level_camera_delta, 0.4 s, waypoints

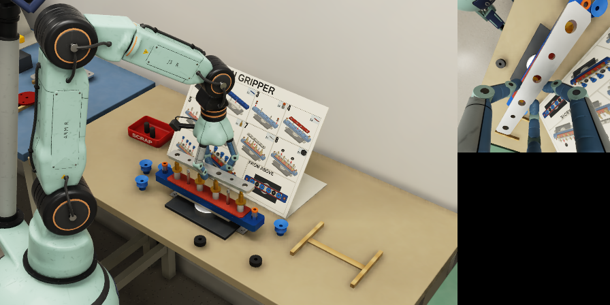R -20 964 1297, -1 100 -1, 59 1 80, 35, tips 0 -31 147, 19 12 145, -20 13 145. Base. Camera 1966, 1 58 82, 100 -2 0

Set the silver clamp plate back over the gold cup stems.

R494517520500502500485t500511497i499493498m500493499 B500500500
